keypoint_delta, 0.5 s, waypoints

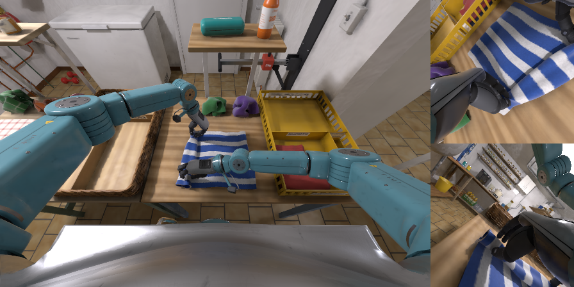R -105 544 197, -49 87 2, -87 -49 3, 24, tips 15 28 124, 21 66 125, 4 67 125. L -97 535 397, -44 90 0, -90 -44 0, 1, tips 16 -39 124, 22 -57 125, 5 -54 124. Base. Head 0 57. Camera 580, 0 84 54, 100 0 0

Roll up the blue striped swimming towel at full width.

R456490501586517497547535497t500493500i500506500m500506500 L500500500504502499496498499t501484494i499513495m500503499 B500500500
